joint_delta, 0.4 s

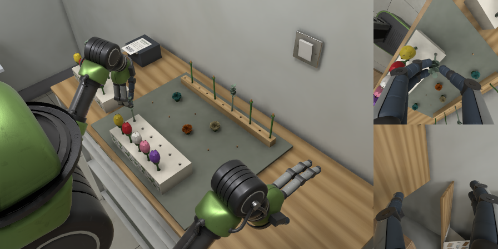R joints 4 -7 137 -3 -108 -4, 521 -258 234, 88 -6 -47, 47 5 88, 126, tips 0 -75 146, 12 74 147, -12 74 147. L joints 18 -1 129 -11 -90 -166, 451 361 168, 0 0 -100, 82 58 0, 15, tips 0 15 145, 12 -15 146, -12 -18 146. Torso joints 704. Base. Camera 103 -487 909, 39 59 -70, 78 -62 -8

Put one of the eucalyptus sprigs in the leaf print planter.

Ri500500500m500500500 L501495496500511502512t500508500i500492500m500493500 B500500500
